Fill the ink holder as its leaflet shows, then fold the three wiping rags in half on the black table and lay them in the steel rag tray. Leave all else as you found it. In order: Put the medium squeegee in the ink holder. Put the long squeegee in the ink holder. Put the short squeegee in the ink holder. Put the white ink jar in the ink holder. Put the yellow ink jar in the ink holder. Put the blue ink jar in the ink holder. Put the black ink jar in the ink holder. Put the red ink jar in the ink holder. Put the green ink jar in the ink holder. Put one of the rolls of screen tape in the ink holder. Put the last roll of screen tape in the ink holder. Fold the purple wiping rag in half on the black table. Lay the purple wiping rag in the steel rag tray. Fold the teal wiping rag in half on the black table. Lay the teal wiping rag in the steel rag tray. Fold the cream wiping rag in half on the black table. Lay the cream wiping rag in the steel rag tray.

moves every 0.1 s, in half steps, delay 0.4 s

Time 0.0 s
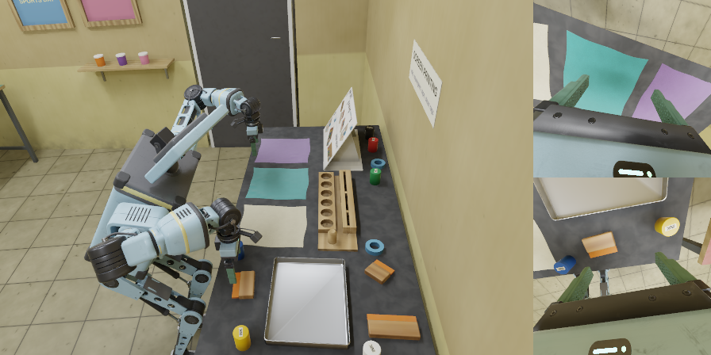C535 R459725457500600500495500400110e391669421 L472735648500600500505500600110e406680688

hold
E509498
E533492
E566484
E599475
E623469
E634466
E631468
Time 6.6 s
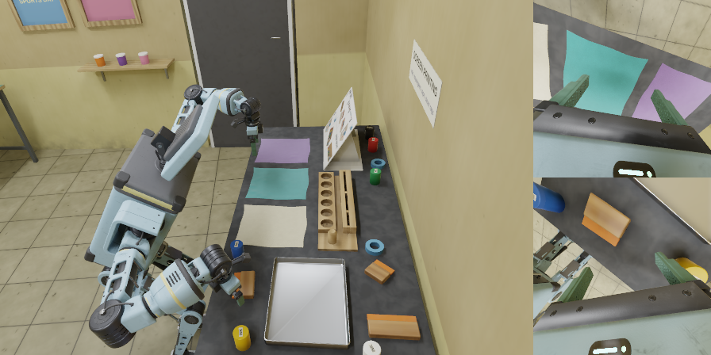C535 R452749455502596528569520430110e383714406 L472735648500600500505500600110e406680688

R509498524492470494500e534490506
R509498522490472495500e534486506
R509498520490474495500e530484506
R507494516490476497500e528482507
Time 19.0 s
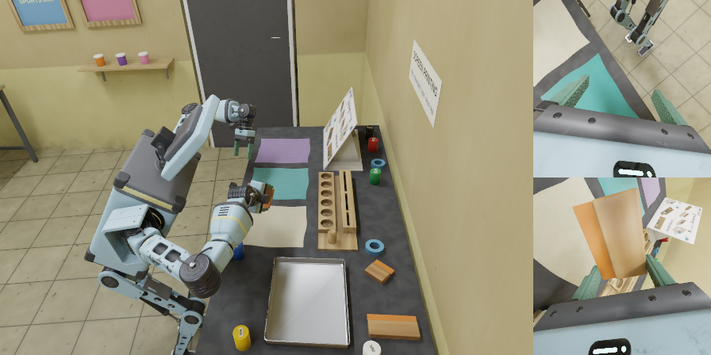C535 R486726542537562569529421555075e439705433 L454743643479585451440528575110e395708698

L499488442490494539500e551556479
L517486445498488536500e559544475
L533484446504482536500e561534473
L539482444508478538500e563522471
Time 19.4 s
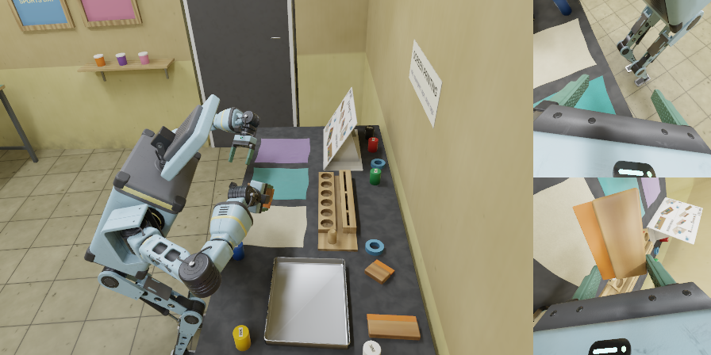C535 R486727542537562569529422555075e439704433 L450743631464567435426522563110e401724697

L541478442512480537500e565512469
L541474438516480535500e566506465
L541472436520480533500e566498463
L539470436522480533500e566488461
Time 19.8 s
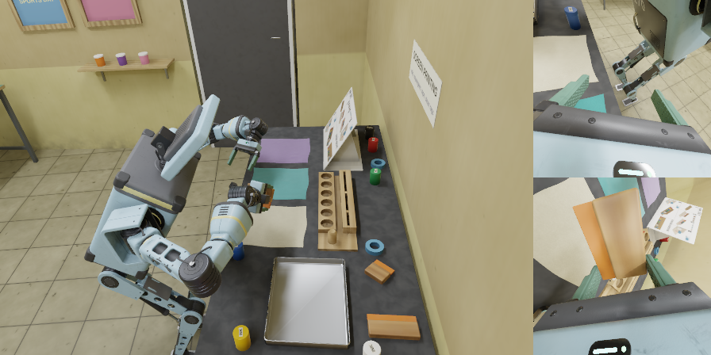C535 R487727542537562569529422555075e439704433 L452741620454554430418504557110e413734691

L537468434526480533500e566478459
L533468432528480531500e564470457
L531468432529480529500e558464457
L527466435531480526500e554456455
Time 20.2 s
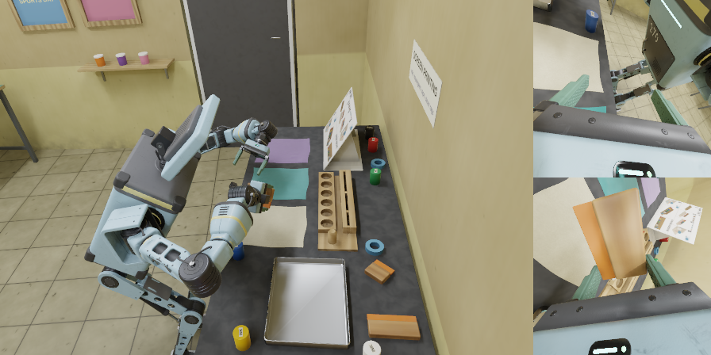C535 R487726542537562569529422555075e439704433 L461736607450548428413475543110e428736683

L523466437531480524500e548454456
L521470437531478522500e542450458
L521472441533474520500e536444460
L521470447531472516500e532444458
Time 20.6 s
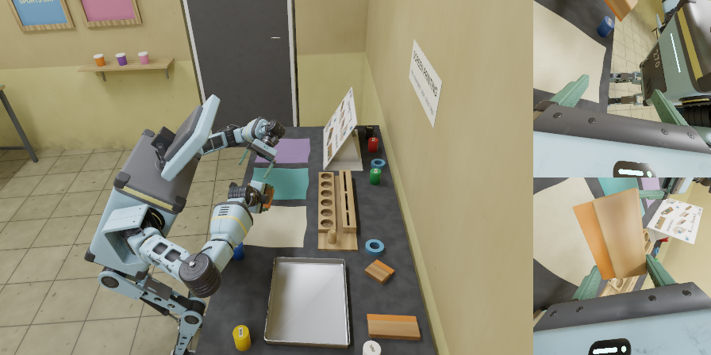C535 R487727542537562569529422555075e439704433 L469729592448550430418447523110e443729673

L522470451529472513500e524446463
L520474455529472511500e522446461
L518476457527472511500e514450467
L516476461522472507500e512452469
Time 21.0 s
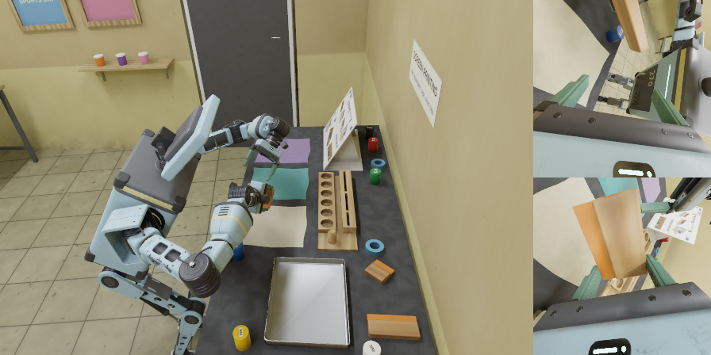C535 R487727542537562569529422555075e439704433 L475721577450558436430429490110e453718663

L516480467520474505500e507452472
L515482471518476505500e505456474
L511484475516478505500e503466478
L511484479512482501500e501464480
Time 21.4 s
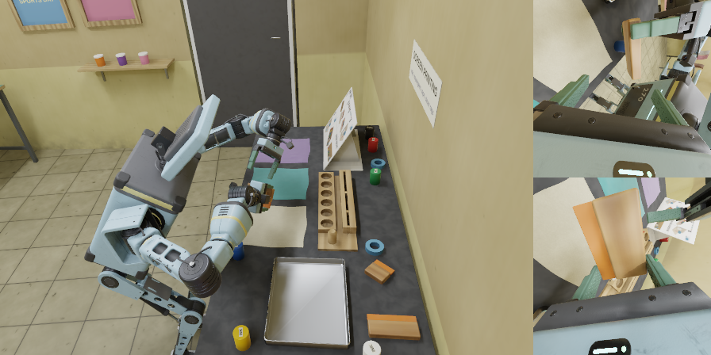C535 R487727542537562569529422555075e439704433 L479716567456567440440428464110e457706655

L509488484512484501500
L507490488510486501500
L505492490506490500500
L504494494504494500500
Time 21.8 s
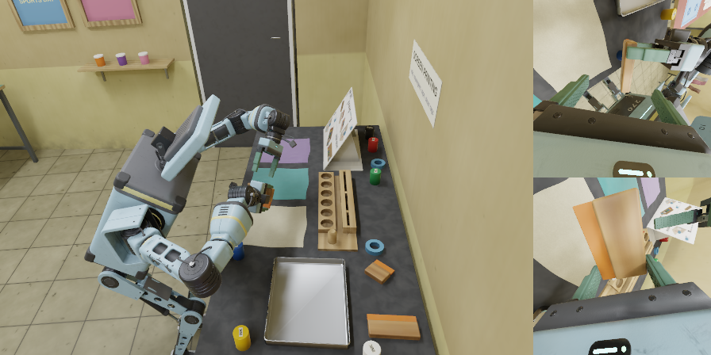C535 R487726542537562569529421555075e439704433 L483711560465574443455433441110e459697649

L502498498502496500500
L500500498
hold
hold
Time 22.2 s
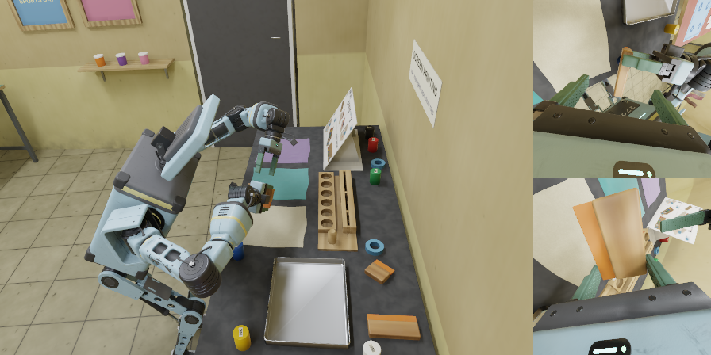C535 R487727542537562569529422555075e439704433 L485709557470578445462438432110e458692646

L498502498
L498506496500500500483
L496512494
L494518490500500502465
